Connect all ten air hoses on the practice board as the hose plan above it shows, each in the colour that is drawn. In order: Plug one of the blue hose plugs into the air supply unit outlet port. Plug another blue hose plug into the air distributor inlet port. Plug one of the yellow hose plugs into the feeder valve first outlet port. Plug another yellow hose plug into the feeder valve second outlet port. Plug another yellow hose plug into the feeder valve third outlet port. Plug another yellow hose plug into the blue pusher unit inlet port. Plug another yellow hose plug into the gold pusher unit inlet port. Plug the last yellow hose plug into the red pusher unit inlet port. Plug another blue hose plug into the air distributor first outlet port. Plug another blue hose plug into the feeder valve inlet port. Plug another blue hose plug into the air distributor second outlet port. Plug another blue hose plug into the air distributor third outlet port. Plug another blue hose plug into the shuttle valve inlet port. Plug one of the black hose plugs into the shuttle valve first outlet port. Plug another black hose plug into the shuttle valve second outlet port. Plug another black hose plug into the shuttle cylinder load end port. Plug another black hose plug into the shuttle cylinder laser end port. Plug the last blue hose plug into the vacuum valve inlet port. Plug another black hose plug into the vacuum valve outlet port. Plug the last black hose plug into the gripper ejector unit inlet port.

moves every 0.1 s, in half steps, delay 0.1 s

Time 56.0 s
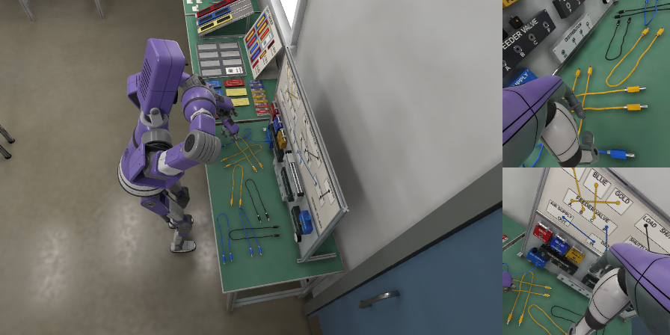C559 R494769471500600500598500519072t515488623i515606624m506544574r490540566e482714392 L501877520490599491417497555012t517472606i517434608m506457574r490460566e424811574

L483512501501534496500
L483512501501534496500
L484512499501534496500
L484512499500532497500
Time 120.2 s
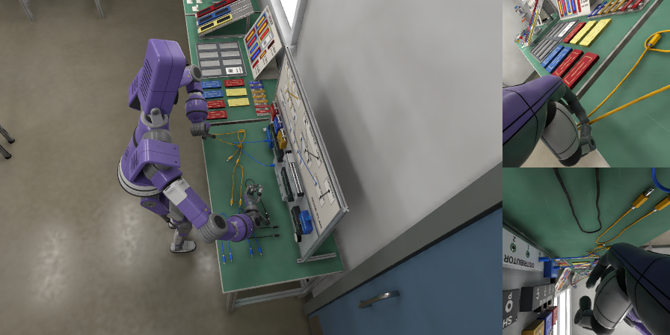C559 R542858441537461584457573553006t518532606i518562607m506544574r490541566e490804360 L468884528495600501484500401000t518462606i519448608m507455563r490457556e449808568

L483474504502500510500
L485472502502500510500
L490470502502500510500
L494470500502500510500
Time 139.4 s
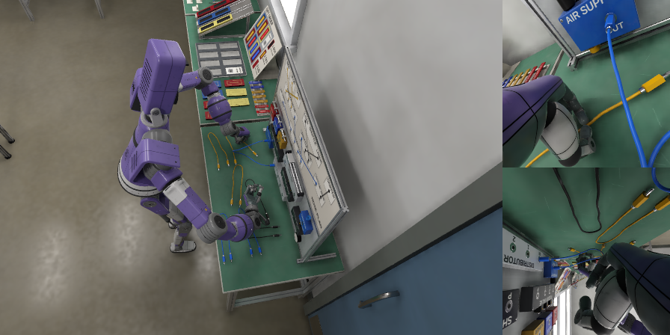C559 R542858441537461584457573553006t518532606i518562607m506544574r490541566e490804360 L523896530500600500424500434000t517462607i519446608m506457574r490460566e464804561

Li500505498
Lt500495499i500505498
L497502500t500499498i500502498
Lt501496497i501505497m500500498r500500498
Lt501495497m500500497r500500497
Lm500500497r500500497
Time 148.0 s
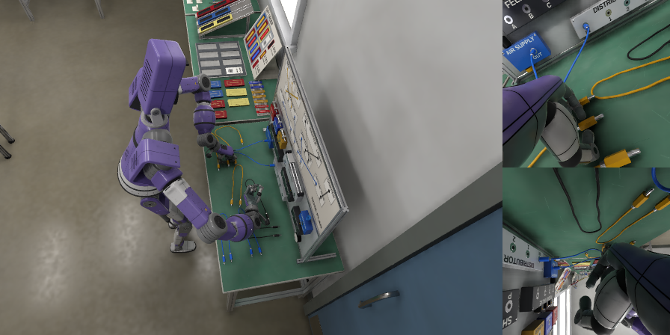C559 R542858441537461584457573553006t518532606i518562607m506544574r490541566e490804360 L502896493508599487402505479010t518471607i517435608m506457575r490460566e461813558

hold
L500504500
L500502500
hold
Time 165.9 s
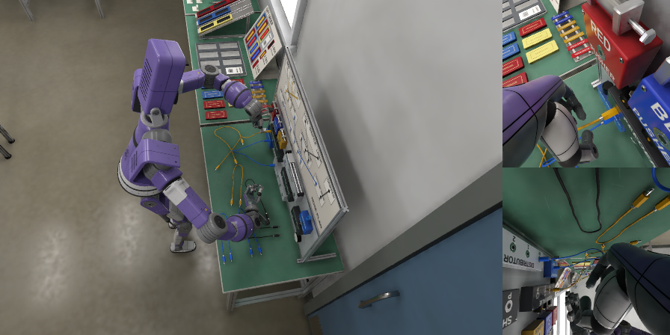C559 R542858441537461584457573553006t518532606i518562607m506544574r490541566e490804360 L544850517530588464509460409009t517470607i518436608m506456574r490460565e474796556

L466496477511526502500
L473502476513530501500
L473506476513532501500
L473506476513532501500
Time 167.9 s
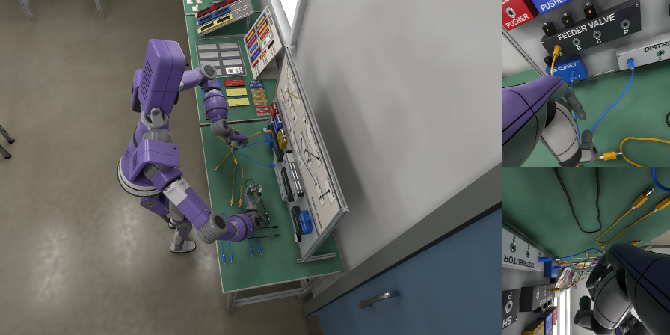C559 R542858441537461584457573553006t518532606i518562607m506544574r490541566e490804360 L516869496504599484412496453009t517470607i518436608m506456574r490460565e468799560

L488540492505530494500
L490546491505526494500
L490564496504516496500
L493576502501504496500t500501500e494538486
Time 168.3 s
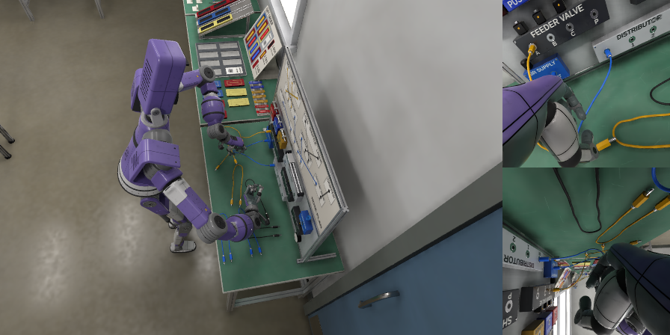C559 R542858441537461584457573553006t518532606i518562607m506544574r490541566e490804360 L513880494505599488404501471009t517470607i518436608m506456574r490460565e466803560

L494562503
L497544503500498497500
L500522503
hold
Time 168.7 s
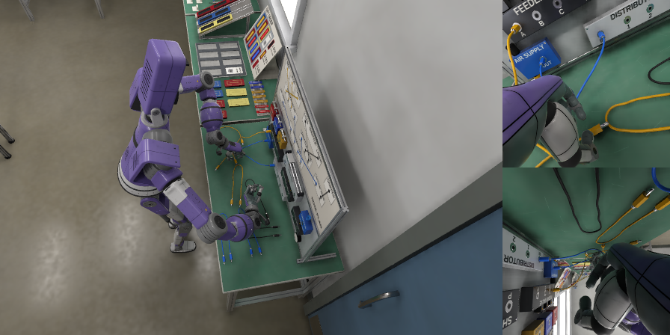C559 R542858441537461584457573553006t518532606i518562607m506544574r490541566e490804360 L513891495507599488405503470010t517471607i518436608m506456574r490460565e465809557

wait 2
L500504500499498499500
L501508501494496497500
L501510501491494498500
L503512503491494498500
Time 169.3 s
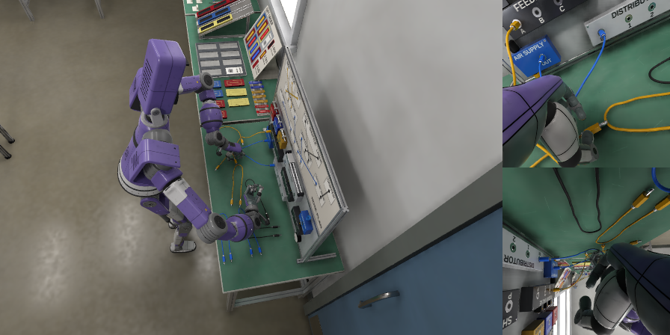C559 R542858441537461584457573553006t518532606i518562607m506544574r490541566e490804360 L513892495508599485405503468010t517471607i518436608m506456574r490460565e464810558

L501514501493496499500
L500516500
L500512500499500499500
L501506499
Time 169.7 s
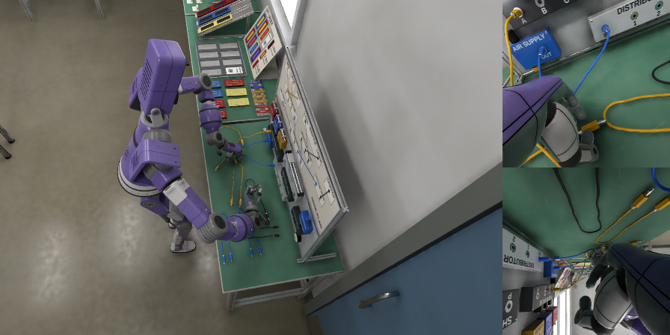C559 R542858441537461584457573553006t518532606i518562607m506544574r490541566e490804360 L514895495509598481406502465010t517471607i518436608m506456574r490460565e463812558

hold
L500502500
hold
hold
hold
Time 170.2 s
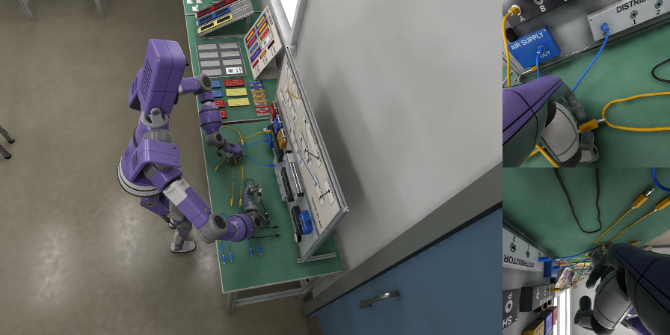C559 R542858441537461584457573553006t518532606i518562607m506544574r490541566e490804360 L514895495510598481406503465010t517471607i518436608m506456574r490460565e463812557

hold
L500502500
hold
L500504500
hold
L500502500
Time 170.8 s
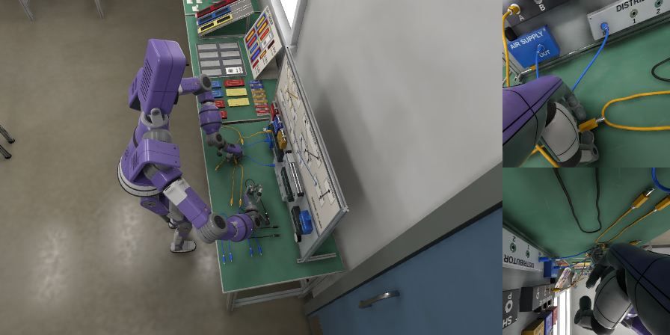C559 R542858441537461584457573553006t518532606i518562607m506544574r490541566e490804360 L514896495510598481406503465010t517471606i518436608m506456574r490460565e463813557

L500504500
hold
L500502500t501500500
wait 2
Lt500495501i500505500
Li501505500
Li501505500
Li501505500
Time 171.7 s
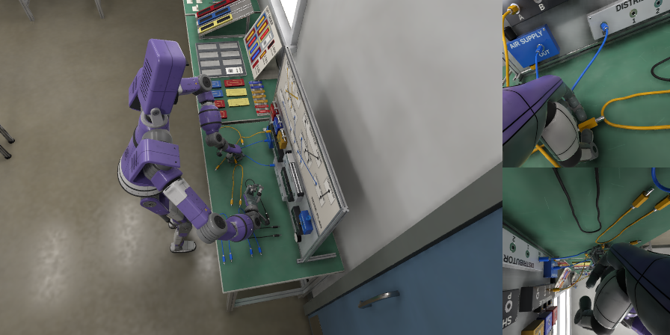C559 R542858441537461584457573553006t518532606i518562607m506544574r490541566e490804360 L513896495510598481406503466005t517468606i518439608m507456574r490460565e463813557

Lt500498500i500505500
L501502501t500501499i500502499
Lt501497498i501504497m500500497r500499498
Lt500496498i501505497r500500497
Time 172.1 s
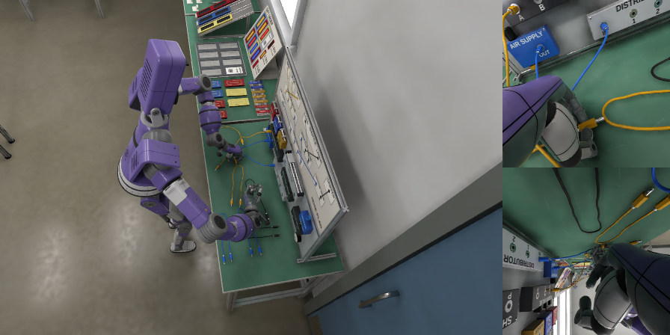C559 R542858441537461584457573553006t518532606i518562607m506544574r490541566e490804360 L513896495510598481406503466003t517467607i518443609m507456574r490460565e463813557

Lm500500497r500500497
Lm500500497r500500497
Lm500500497r500500497
Lm500500497r500500497
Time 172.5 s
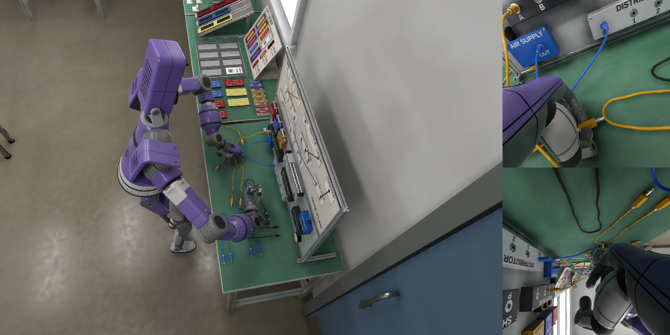C559 R542858441537461584457573553006t518532606i518562607m506544574r490541566e490804360 L514896495510598481406503465002t518466606i519443608m507456570r490460561e463813557

Lm500500497r500499497
hold
Lt500496498m500500497r500499499
L500498500m500500499r500499500
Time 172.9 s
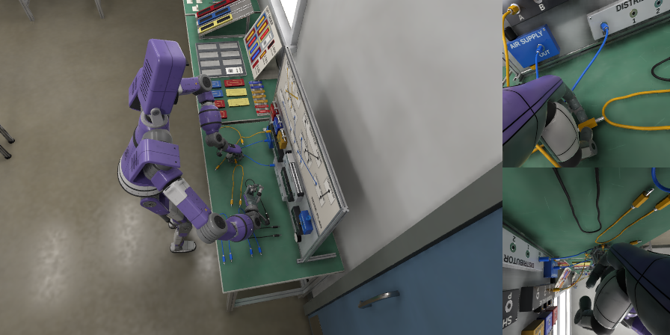C559 R542858441537461584457573553006t518532606i518562607m506544574r490541566e490804360 L513896495510598481406503465002t518466606i519443608m507456567r490459558e463813557

L501494499m500500501r500500502
L501490499m500500503
L500488500i501505498
L500488500t500495498m499500500
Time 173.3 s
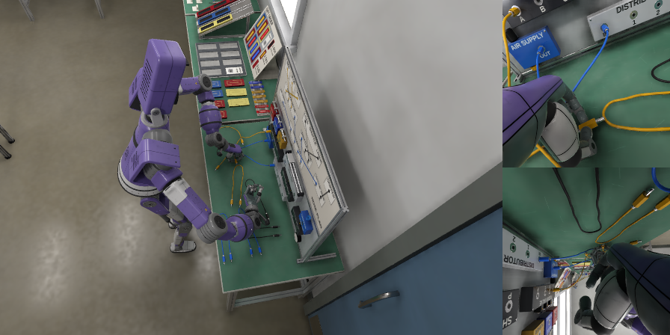C559 R542858441537461584457573553006t518532606i518562607m506544574r490541566e490804360 L514895495510598481406503465001t518466606i519444608m507456567r490458559e463812557

L500488500m500500497r500499498
L500492500i501506497
L500496500m500500497r500499497
Lm500499498
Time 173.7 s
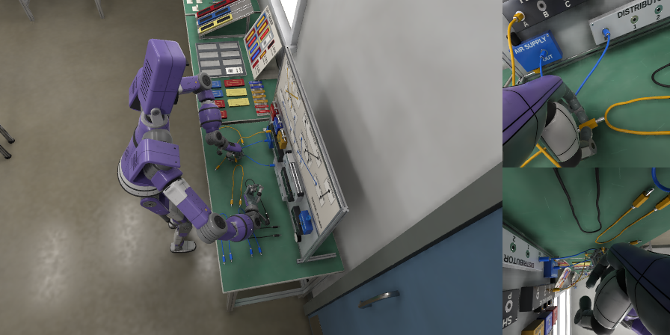C559 R542858441537461584457573553006t518532606i518562607m506544574r490541566e490804360 L514892495510598481406503465000t518466606i519444608m507456565r490458558e462811558

hold
hold
L499500499500494500500
L496500499500486500500
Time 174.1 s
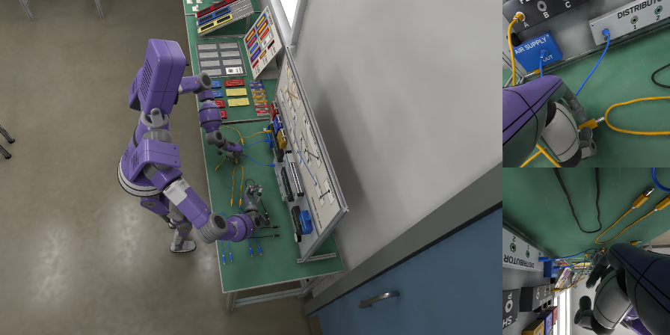C559 R542858441537461584457573553006t518532606i518562607m506544574r490541566e490804360 L514892495510598481407503464001t518466606i519444608m507455563r490457556e462811558

L494498497499478501500
L494498497500472503500e509514481
L493498496500470503500
L494498495499470501500m500500499
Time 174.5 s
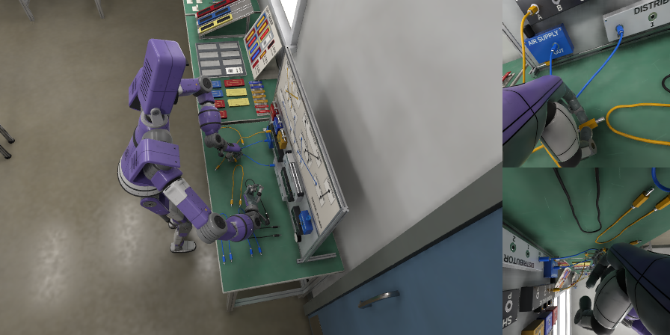C559 R542858441537461584457573553006t518532606i518562607m506544574r490541566e490804360 L512892495512598483414502449001t518466606i519444608m507455563r490457556e463814556

L493498496500470500500
L494496495501470501500
L493496496500470503500e510516477
L496494496500472500500
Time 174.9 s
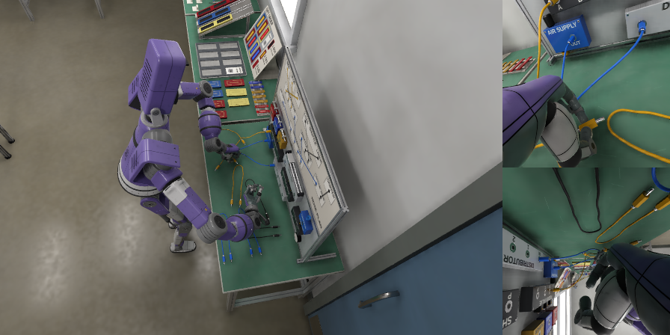C559 R542858441537461584457573553006t518532606i518562607m506544574r490541566e490804360 L511891494515598486430500428001t517466606i519444608m507455563r490457556e465819550

L499486499501478499500
L500474500504482498500
L501466499504486498500
L503462497504488498500
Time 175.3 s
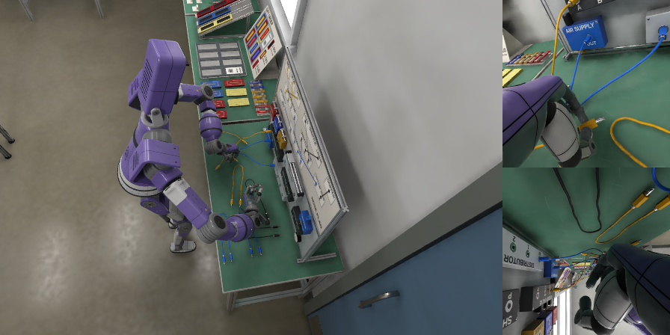C559 R542858441537461584457573553006t518532606i518562607m506544574r490541566e490804360 L511886494518598490441502419001t517466606i519444608m507455563r490457556e466821547

L503460500506488497500e515492489
L503460500506490497500
L503472500504492498500
L501484499
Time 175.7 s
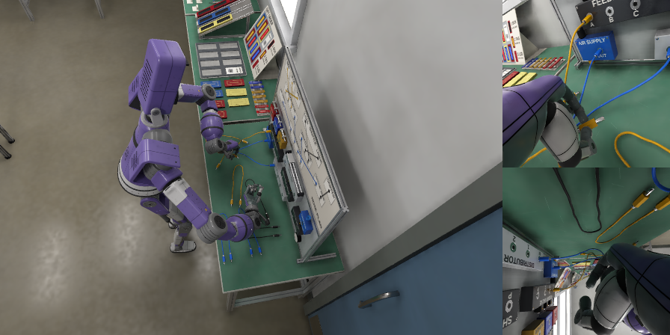C559 R542858441537461584457573553006t518532606i518562607m506544574r490541566e490804360 L511878494521598495448506415001t517466606i519444608m507455563r490457556e469819545

L500492500501498499500
hold
hold
hold
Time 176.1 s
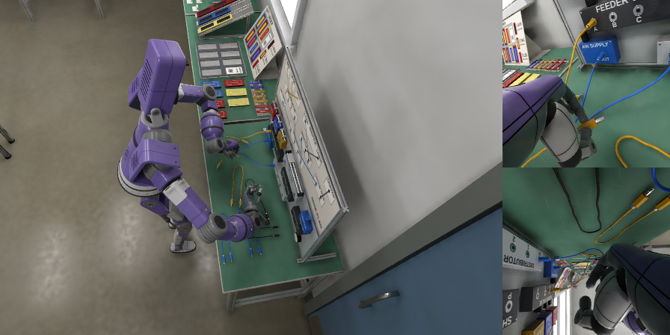C559 R542858441537461584457573553006t518532606i518562607m506544574r490541566e490804360 L512877494521598495448507415001t517466606i519444608m507455563r490457556e469819545

hold
L509494502503494500500
L520484508504486498500
L532474513507478498500
L539472514508474497500e533480476
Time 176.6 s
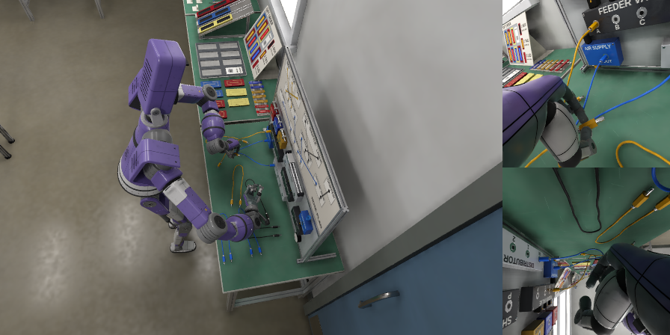C559 R542858441537461584457573553006t518532606i518562607m506544574r490541566e490804360 L514875495522598498453509412001t517466606i519444608m507455563r490457556e470819544

L543470515511472497500e557446471
L545468516511472497500e565426467
L545466519511470497500t501494497i502507496e558426466
L543468518511470497500t501492497i502508496e548436463
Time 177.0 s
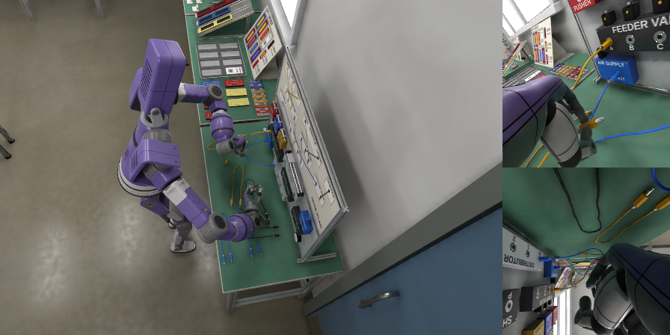C559 R542858441537461584457573553006t518532606i518562607m506544574r490541566e490804360 L523869499524597510472516405001t517466606i519444608m507455563r490457556e480809538

L543472515511470497500t501491496i501509495e539448457
L543478512511472500500t501490495i501510494e531462455
L543480512511472500500t501491496i501509495r500499499e525470452
L542482514510472498500t501493497i502508496e521476451
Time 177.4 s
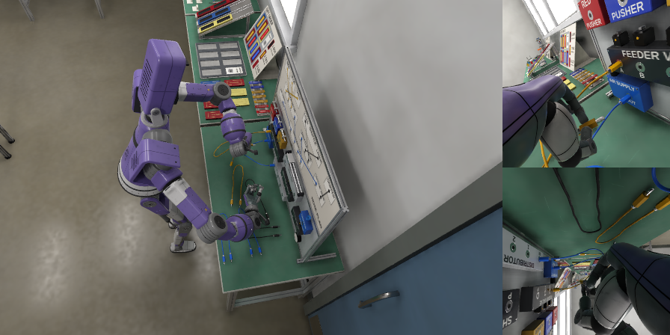C559 R542858441537461584457573553006t518532606i518562607m506544574r490541566e490804360 L532863503522595523494525403001t518465606i519444608m507455563r490457556e489798529

L542482514511472497500t500494497i501506496
L546482512510474498500t500492496i501507496e515490446
L549488512508482500500t501491495i501508495
L550492511506490500500t501490495i502509495
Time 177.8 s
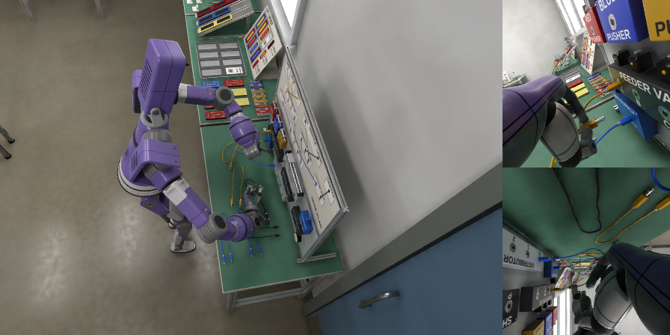C559 R542859441537461584457573553006t518532606i518562607m506544574r490541566e490804360 L541859506517592535515532407001t518466607i519445608m507455563r490456555e493794517

L539496508t501489494i502510494
L524498506501500499500t501488494i502511493
L509500505
L503502503t501492496i502508496
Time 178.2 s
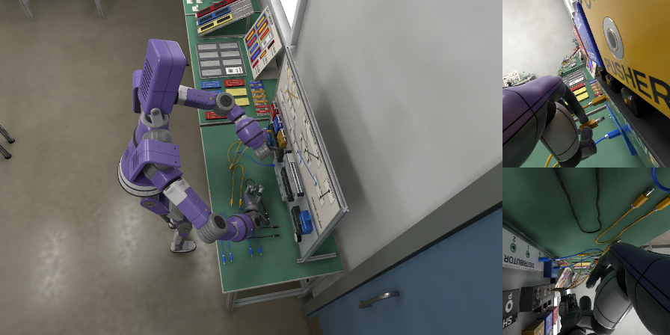C559 R542858441537461584457573553006t518532606i518562607m506544574r490541566e490804360 L550858508515591538520535408001t518465607i519445608m507455563r490456555e494795509

Lt500495497i501505497
hold
hold
hold
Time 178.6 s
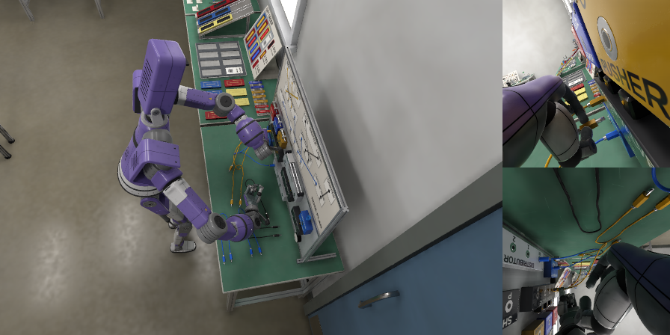C559 R542858441537461584457573553006t518532606i518562607m506544574r490541566e490804360 L550858509515591538519535408001t518466607i519445608m507455563r490456555e494795509

L504498498
L507498498499500501500e498508493
L508498497
L507498498500500503500
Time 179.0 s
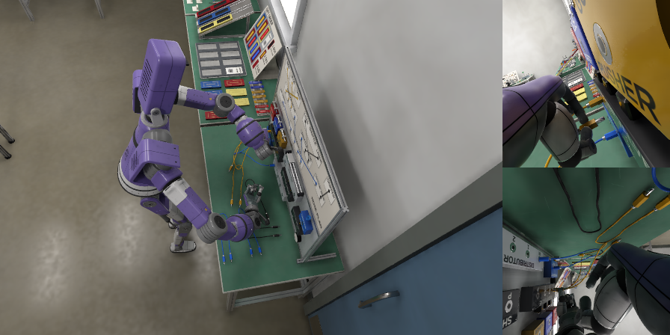C559 R542858441537461584457573553006t518532606i518562607m506544574r490541566e490804360 L551858508515591538519535408001t517466606i519445608m507455563r490456555e494796508

L507496498500500503500e500508492
L508496500
L506498500
L501498499500500500500
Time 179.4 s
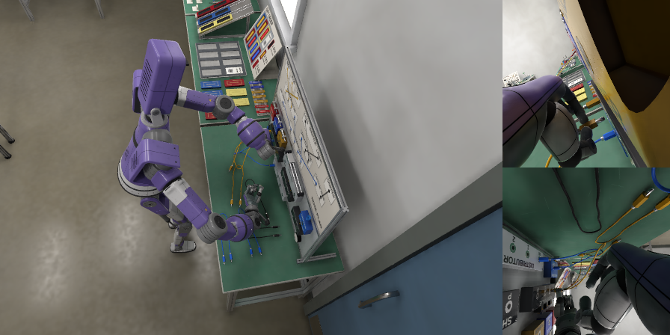C559 R542859441537461584457573553006t518532606i518562607m506544574r490541566e490804360 L553857508513592538519535408001t517466606i519445608m507455563r490456555e494797507

hold
L500500500
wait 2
L503500500
L504500501e498508496
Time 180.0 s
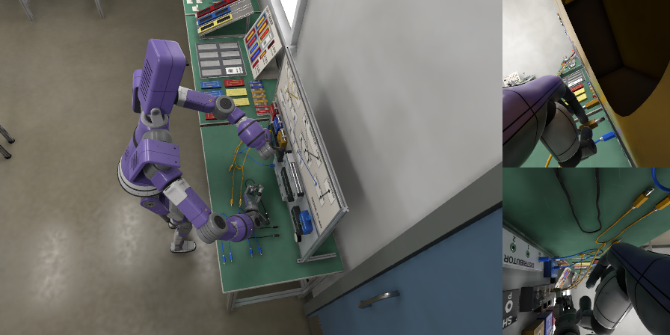C559 R542858441537461584457573553006t518532606i518562607m506544574r490541566e490804360 L553857508513592538519535408001t517466606i519445608m507455563r490456555e494797506

L506502503
L509502502
L509500502
L507500501
